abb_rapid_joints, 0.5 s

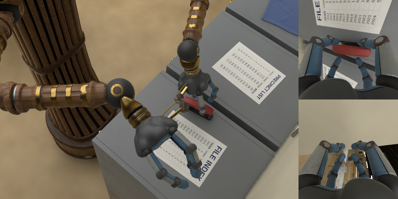R joints 49 107 -83 88 33 -53 133, 1011 -343 508, 97 -16 -16, -6 -86 51, 35, tips 0 -27 179, 27 0 179, 0 27 179, -27 0 179. L joints 31 93 -96 95 -108 72 -59, 822 72 67, 38 -5 -92, -56 -81 -19, 84, tips 0 52 179, 52 0 179, 0 -52 179, -52 0 179. Torso joints 702. Camera 1063 -602 1362, -28 37 -89, 76 65 4
T_ROB_R: MoveAbsJ [48.8,106.7,-83.1,87.8,33.5,-52.5,132.7], vmax, fine, tool0;
T_ROB_R: g_MoveTo 34.5;
T_ROB_R: Set_thumb [0.0,-26.9,178.7];
T_ROB_R: Set_index [27.2,0.1,178.6];
T_ROB_R: Set_middle [0.0,27.2,178.6];
T_ROB_R: Set_ring [-27.0,0.1,178.6];
T_ROB_L: MoveAbsJ [30.9,92.6,-96.1,94.8,-107.9,71.6,-58.6], vmax, fine, tool0;
T_ROB_L: g_MoveTo 83.8;
T_ROB_L: Set_thumb [0.0,51.8,178.8];
T_ROB_L: Set_index [51.8,0.0,179.1];
T_ROB_L: Set_middle [0.0,-51.6,178.8];
T_ROB_L: Set_ring [-51.7,0.0,179.0];
Set_torso [701.9];

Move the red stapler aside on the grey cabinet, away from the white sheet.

T_ROB_R: MoveAbsJ [42.3,112.9,-97.0,79.8,68.0,-55.4,84.1], vmax, fine, tool0;
T_ROB_R: g_MoveTo 34.8;
T_ROB_R: Set_index [27.4,0.1,178.7];
T_ROB_R: Set_middle [0.0,27.5,178.7];
T_ROB_R: Set_ring [-27.1,0.1,178.7];
T_ROB_L: MoveAbsJ [30.9,91.4,-97.3,94.8,-109.5,70.6,-58.0], vmax, fine, tool0;
T_ROB_L: g_MoveTo 84.0;
T_ROB_L: Set_thumb [0.0,51.7,179.0];
T_ROB_L: Set_index [51.9,0.0,179.0];
T_ROB_L: Set_middle [0.0,-51.8,178.7];
T_ROB_L: Set_ring [-51.8,0.0,178.9];
